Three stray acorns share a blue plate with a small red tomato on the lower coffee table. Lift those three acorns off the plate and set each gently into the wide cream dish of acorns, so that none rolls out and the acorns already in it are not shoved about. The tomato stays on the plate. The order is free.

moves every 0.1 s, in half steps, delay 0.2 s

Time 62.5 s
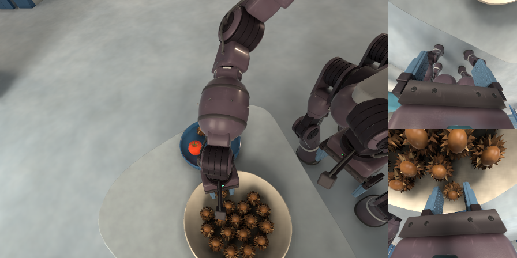C552 R492667318500600500401500485043e514586395 L564635310500600500453500588094e647607322

R485452563501510499500
R478476591501508499500
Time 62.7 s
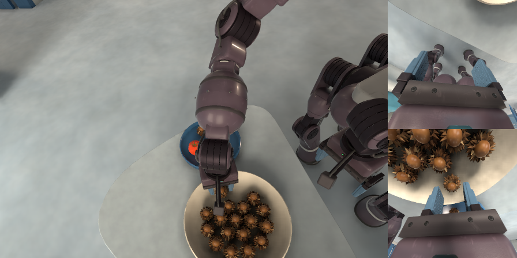C552 R492660321500600500401500487043e511584400 L564635310500600500453500588094e647607322

R474494607501508499500
R475500610500508500500
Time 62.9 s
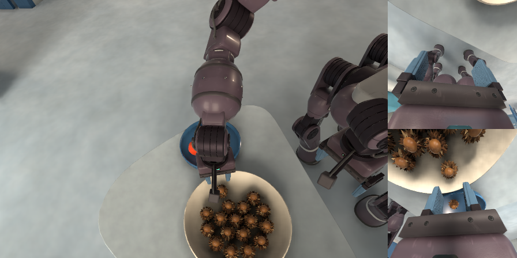C552 R489657330500600500400500490050e509583409 L564635310500600500453500588094e647607322

R475504610500510500500
R475504610500510500500
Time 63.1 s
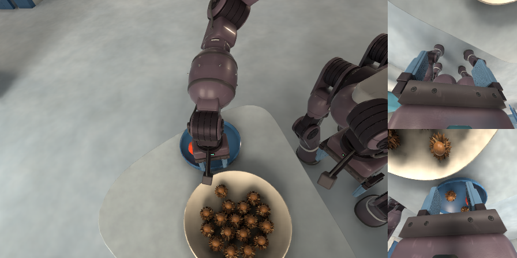C552 R487657341500600500400500493053e509581419 L564635310500600500453500588094e647607322

R474504607500508500500
R476504606499508499500
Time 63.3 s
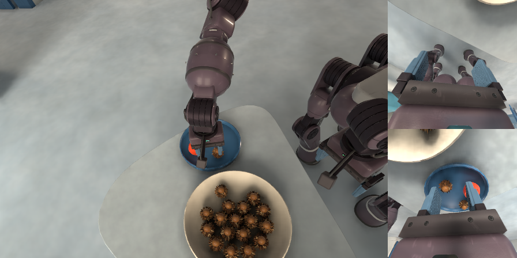C552 R484657352500600500400500497053e509579429 L564635310500600500453500588094e647607322

R477512599501510499500
R479518584501510499500
